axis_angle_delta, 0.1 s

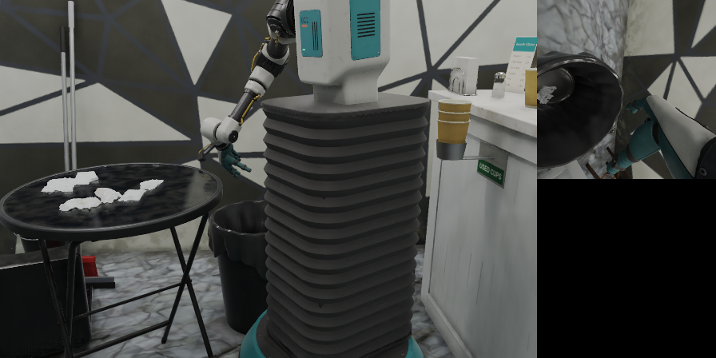R 0 -546 629, -67 31 -68, -5 -93 -37, 96, tips 15 -11 123, 24 103 125, 7 105 125, -10 40 66, -21 39 60. Base. Camera 807 979 1119, -50 -82 -29, -85 52 -1

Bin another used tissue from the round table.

position: 4.3 -0.5 2.6; rotation: 0.23 0.34 0.91 5.5; thumb: 0.0 0.0 0.0; index: 0.0 0.2 0.0; middle: 0.0 0.0 0.0; ring: 0.0 0.0 0.0; little: 0.0 0.1 -0.1
base: 0.0 0.0 0.0
